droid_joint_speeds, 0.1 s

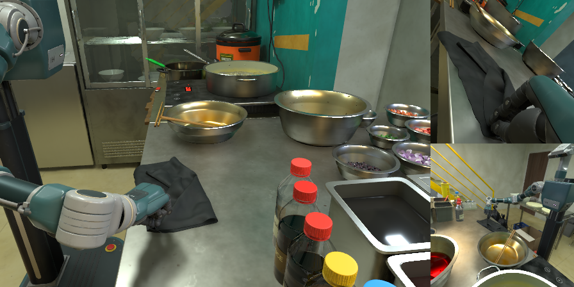R joints -9 54 20 71 114 -85 -92, 402 -452 826, 20 34 -92, 46 80 39, 0, tips 16 41 124, 24 47 125, 6 45 124, -10 43 56, -22 42 51. Torso joints 694. Camera 474 -988 1253, 10 90 -43, 99 -12 0

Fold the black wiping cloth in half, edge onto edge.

[0.00, 0.00, 0.00, 0.00, 0.00, 0.00, 0.00, 1.00, -0.030, -0.240, 0.100, 0.020, 0.140, 0.020, 0.010, 0.180, 0.050, 0.000, 0.000, 0.020, 0.006, -0.019, 0.048, 0.000]
